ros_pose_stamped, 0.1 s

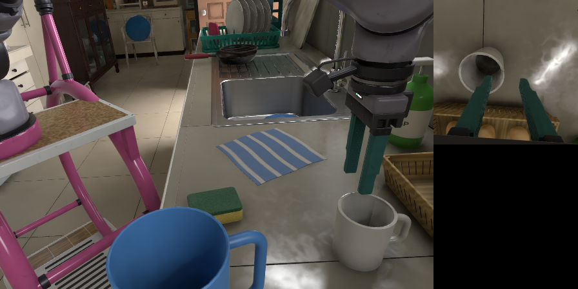R 860 247 1019, 0 1 -100, -71 71 1, 42. Camera 976 -155 1291, -63 60 -49, 72 70 -6
pose: {position: {x: 0.8602, y: 0.2467, z: 1.0190}, orientation: {x: 0.383, y: -0.924, z: -0.003, w: 0.000}}
gripper: {position: 0.0420}

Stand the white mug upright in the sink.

pose: {position: {x: 0.8621, y: 0.2464, z: 1.0025}, orientation: {x: 0.383, y: -0.924, z: -0.003, w: 0.000}}
